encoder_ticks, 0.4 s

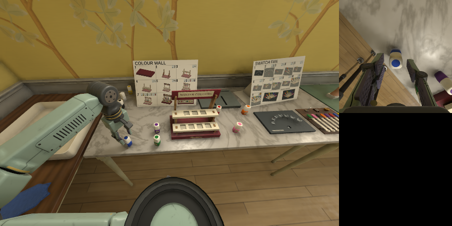R joints -104 97 78 125 77 96 94, 517 247 84, 0 0 -100, 89 -45 0, 46. Torso joints 616. Base. Camera 237 7 547, 70 6 -72, 9 -100 0
867,3153,2934,3473,2924,3137,3118,46,616,0,0,2048

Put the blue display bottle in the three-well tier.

866,3140,2958,3480,2949,3124,3119,46,616,0,0,2048
